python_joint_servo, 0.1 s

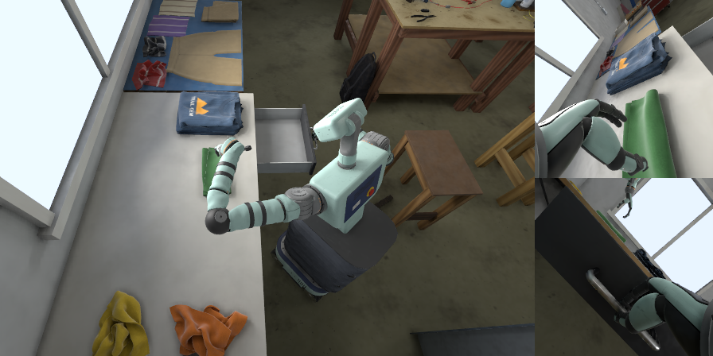R joints -1 39 16 109 114 -72 -43, 434 -323 700, 27 33 -90, 57 71 43, 0, tips 12 36 103, 16 47 104, 5 48 104. L joints 80 93 -50 125 99 -83 79, 524 276 938, -1 0 -100, -100 6 1, 60, tips 13 -3 104, 18 -75 106, 3 -76 105. Torso joints 131. Base. Camera -93 669 1932, 35 -40 -85, -68 -73 6
right.servo_j([-0.011, 0.680, 0.285, 1.900, 1.990, -1.255, -0.744])
right.gripper.move(0.000)
right.move_thumb(0.012, 0.036, 0.103)
right.move_index(0.016, 0.047, 0.104)
right.move_middle(0.005, 0.048, 0.104)
left.servo_j([1.403, 1.627, -0.871, 2.180, 1.723, -1.450, 1.380])
left.gripper.move(0.060)
left.move_thumb(0.013, -0.003, 0.104)
left.move_index(0.018, -0.075, 0.106)
left.move_middle(0.003, -0.076, 0.105)
torso.move(0.131)
base.move(0.000, 0.000, 0.000)

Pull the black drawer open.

right.servo_j([-0.028, 0.690, 0.303, 1.907, 2.013, -1.262, -0.749])
right.move_thumb(0.018, 0.063, 0.086)
right.move_index(0.017, 0.027, 0.094)
right.move_middle(0.004, 0.039, 0.099)
left.servo_j([1.401, 1.630, -0.871, 2.183, 1.722, -1.447, 1.380])
left.move_index(0.018, -0.075, 0.105)
